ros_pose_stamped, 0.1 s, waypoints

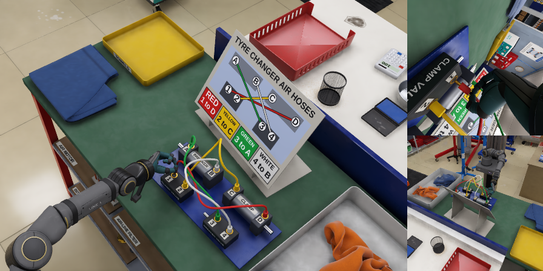R 671 298 91, 80 -50 -35, 48 87 -13, 0, tips 15 30 91, 16 44 92, 5 38 53. Base. Camera 175 -355 1315, 41 45 -80, 77 -63 4
pose: {position: {x: 0.6707, y: 0.2979, z: 0.0913}, orientation: {x: 0.170, y: 0.803, z: -0.196, w: 0.536}}
gripper: {position: 0.0000}
thumb: {thumb_x: 0.0147, thumb_y: 0.0296, thumb_z: 0.0911}
index: {index_x: 0.0162, index_y: 0.0439, index_z: 0.0922}
middle: {middle_x: 0.0053, middle_y: 0.0375, middle_z: 0.0526}
base: {forward: 0.0000, left: 0.0000, turn_left: 0.000}

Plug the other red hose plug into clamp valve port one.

pose: {position: {x: 0.6685, y: 0.2983, z: 0.0897}, orientation: {x: 0.171, y: 0.800, z: -0.195, w: 0.541}}
gripper: {position: 0.0005}
thumb: {thumb_x: 0.0154, thumb_y: 0.0370, thumb_z: 0.0871}
index: {index_x: 0.0176, index_y: 0.0375, index_z: 0.0876}
middle: {middle_x: 0.0052, middle_y: 0.0375, middle_z: 0.0526}
base: {forward: -0.0006, left: -0.0005, turn_left: 0.000}
